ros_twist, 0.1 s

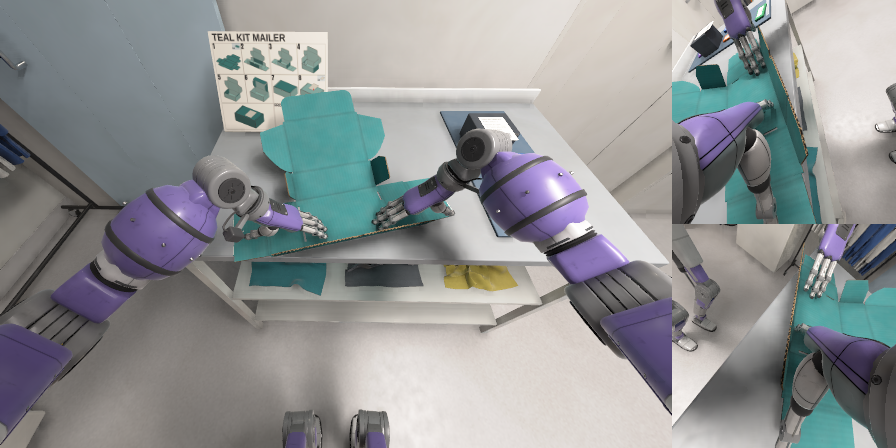R 497 -208 837, 0 -25 -97, 3 97 -25, 96, tips -5 -27 113, 27 143 97, 4 156 99, -18 145 97. L 438 123 837, -8 22 -97, -37 90 23, 96, tips -20 22 109, 27 -144 97, 2 -153 102, -18 -145 97. Base. Head 0 54. Camera 150 0 1326, 58 0 -81, 0 -100 0

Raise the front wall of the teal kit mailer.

right_twist: {linear: {x: -0.095, y: 0.017, z: 0.004}, angular: {x: 0.00, y: 0.03, z: -0.15}}
right_gripper: {position: 0.096}
right_thumb: {thumb_x: 0.000, thumb_y: 0.000, thumb_z: 0.000}
right_index: {index_x: 0.000, index_y: 0.000, index_z: 0.000}
right_middle: {middle_x: 0.000, middle_y: 0.000, middle_z: 0.000}
right_ring: {ring_x: 0.000, ring_y: 0.000, ring_z: 0.000}
left_twist: {linear: {x: -0.045, y: 0.019, z: 0.001}, angular: {x: 0.00, y: 0.01, z: -0.12}}
left_gripper: {position: 0.096}
left_thumb: {thumb_x: 0.000, thumb_y: 0.000, thumb_z: 0.000}
left_index: {index_x: 0.000, index_y: 0.000, index_z: 0.000}
left_middle: {middle_x: 0.013, middle_y: -0.007, middle_z: -0.006}
left_ring: {ring_x: 0.000, ring_y: 0.000, ring_z: 0.000}
cmd_vel: {linear: {x: 0.000, y: 0.000}, angular: {z: 0.00}}
head: {pan: 0.00, tilt: 0.00}
